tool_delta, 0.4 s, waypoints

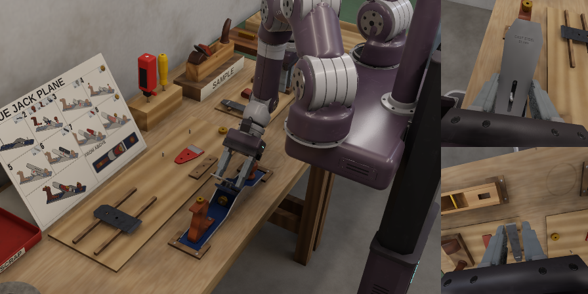R 230 820 1442, 0 100 0, -51 0 -86, 28. L 70 904 1094, -36 70 -62, -86 0 51, 51. Base. Camera 1836, 3 59 81, 100 -5 0

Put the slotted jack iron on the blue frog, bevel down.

R500500500 L500500510500498500490 B500500500
